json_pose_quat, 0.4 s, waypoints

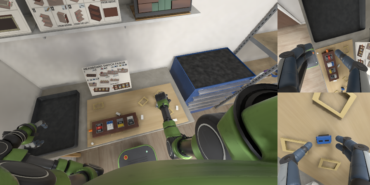R 488 -308 73, 0 0 -100, -82 57 0, 62, tips 0 -40 146, 12 39 147, -12 40 146. L 335 464 381, 20 14 -97, 93 -33 14, 59, tips 0 39 145, 12 -38 147, -12 -38 146. Base. Head -14 59. Camera 98 -16 1010, 50 -12 -86, -24 -97 0
{"right": {"position": [0.488, -0.308, 0.073], "rotation": [0.000, -0.462, 0.887, -0.002], "gripper": 0.062, "thumb": [0.000, -0.040, 0.146], "index": [0.012, 0.039, 0.147], "middle": [-0.012, 0.040, 0.146]}, "left": {"position": [0.335, 0.464, 0.381], "rotation": [0.000, -0.805, -0.580, -0.124], "gripper": 0.059, "thumb": [0.000, 0.039, 0.145], "index": [0.012, -0.038, 0.147], "middle": [-0.012, -0.038, 0.146]}, "base": [0.000, 0.000, 0.000], "head": [-0.243, 1.029]}

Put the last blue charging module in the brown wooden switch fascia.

{"right": {"position": [0.489, -0.305, 0.048], "rotation": [-0.001, -0.463, 0.887, 0.004], "gripper": 0.063}, "left": {"position": [0.336, 0.464, 0.380], "thumb": [0.000, 0.039, 0.146], "middle": [-0.012, -0.038, 0.147]}, "head": [-0.240, 1.029]}
